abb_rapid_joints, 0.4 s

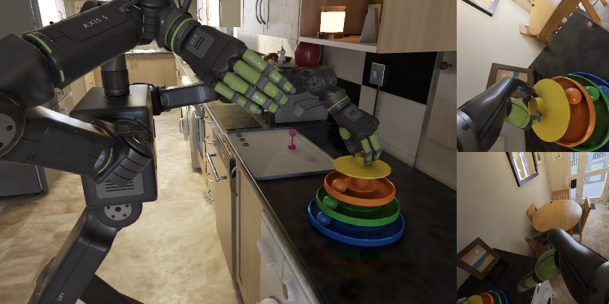R joints 44 129 15 132 97 -91 136, 294 -380 431, 79 6 -61, 8 -100 0, 96, tips 15 -12 123, 21 106 124, 4 106 125, -13 107 122, -28 104 102. L joints 99 -8 -84 45 90 -55 -29, 625 -160 190, 39 6 -92, -24 97 -4, 30, tips 15 -23 124, 24 -68 125, 7 -67 125, -10 -43 56, -22 -42 51. Torso joints 430. Base. Camera 128 -881 528, 18 91 -37, 98 -20 -1
T_ROB_R: MoveAbsJ [44.1,128.7,14.9,132.4,97.4,-91.1,135.7], vmax, fine, tool0;
T_ROB_R: g_MoveTo 96.0;
T_ROB_R: Set_thumb [14.9,-11.9,123.1];
T_ROB_R: Set_index [21.1,105.6,124.2];
T_ROB_R: Set_middle [3.9,106.2,125.3];
T_ROB_R: Set_ring [-12.6,106.7,121.6];
T_ROB_R: Set_little [-28.2,104.3,102.2];
T_ROB_L: MoveAbsJ [98.8,-7.8,-84.3,44.9,89.6,-54.6,-28.9], vmax, fine, tool0;
T_ROB_L: g_MoveTo 29.7;
T_ROB_L: Set_thumb [15.4,-22.9,124.2];
T_ROB_L: Set_index [23.7,-68.1,125.2];
T_ROB_L: Set_middle [6.7,-67.1,125.1];
T_ROB_L: Set_ring [-10.3,-42.5,56.3];
T_ROB_L: Set_little [-21.8,-41.8,51.3];
Set_torso [429.9];
Set_base [0.0,0.0,0.0];

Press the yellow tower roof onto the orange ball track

T_ROB_R: MoveAbsJ [44.1,128.6,14.9,132.3,97.4,-91.1,135.6], vmax, fine, tool0;
T_ROB_L: MoveAbsJ [98.7,-8.8,-84.2,43.5,89.3,-54.4,-29.4], vmax, fine, tool0;
T_ROB_L: g_MoveTo 15.2;
T_ROB_L: Set_thumb [16.4,-43.9,118.2];
T_ROB_L: Set_index [22.7,-57.1,122.2];
T_ROB_L: Set_middle [5.7,-57.1,121.1];
T_ROB_L: Set_ring [-10.4,-42.8,56.1];
T_ROB_L: Set_little [-21.6,-41.8,50.9];
Set_base [-0.1,0.0,0.0];
